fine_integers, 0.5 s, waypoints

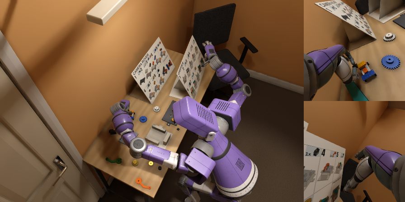R 447 -599 240, 42 -49 -77, 50 -58 64, 96, tips 15 -12 123, 21 106 124, 4 106 125, -13 107 122. L 679 47 62, 0 -5 -100, -43 90 -5, 4, tips 18 -33 106, 19 -59 108, 7 -45 63, -10 -43 56. Base. Camera -19 699 1495, 34 -47 -82, -82 -57 -2
44699,-59938,23953,23128,8666,3125,9600,1498,-1212,12304,2109,10574,12421,398,10640,12529,-1252,10680,12159,67935,4725,6246,6823,-30552,812,435,1786,-3288,10620,1909,-5928,10820,667,-4520,6264,-998,-4304,5570,0,0,0

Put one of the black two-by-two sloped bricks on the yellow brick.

44705,-59941,23922,23130,8670,3127,9600,1492,-1200,12307,2112,10562,12425,393,10631,12533,-1256,10665,12164,68051,4756,6158,6895,-30586,784,23,1731,-3688,10412,2011,-5150,10396,670,-4437,6320,-996,-4307,5563,1,-3,-1
